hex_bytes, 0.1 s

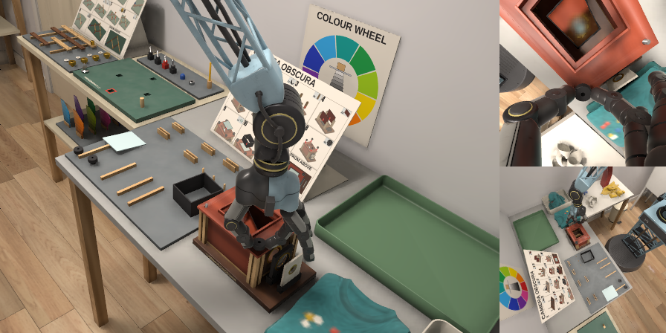R 80 623 617, 0 100 1, 100 -1 3, 20, tips 0 -22 176, 30 99 175, 0 21 178, -30 94 177. Camera 768, 6 59 81, 100 -10 0

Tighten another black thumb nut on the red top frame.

8007FF8008167F7A71F6B800800800800800800800800800800800800
